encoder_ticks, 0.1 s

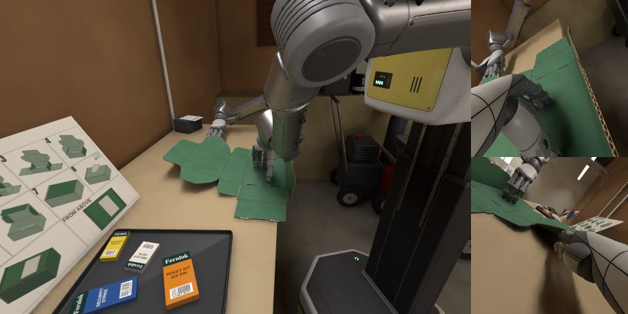R joints 21 56 -27 43 -48 81 67, 557 -486 836, 13 38 -92, 31 86 40, 36, tips 31 105 101, 29 153 107, 5 162 115, -19 156 105. L joints 90 20 -121 107 16 -14 72, 426 -152 868, 1 -1 -100, 3 100 -1, 84, tips 10 0 134, 25 -101 136, 6 -100 135, -11 -101 132. Torso joints 785. Camera 636 527 1263, -14 -89 -43, -98 17 -4
2285,2683,1740,2540,1499,2966,2812,36,31,105,101,29,153,107,5,162,115,-19,156,105,3075,2274,669,3264,2225,1884,2868,84,10,0,134,25,-101,136,6,-100,135,-11,-101,132,785

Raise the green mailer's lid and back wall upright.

2264,2705,1754,2599,1505,2951,2845,37,31,105,101,29,156,104,5,165,110,-19,156,105,3058,2273,669,3252,2218,1891,2862,83,11,-4,134,25,-101,136,6,-105,137,-11,-102,132,784
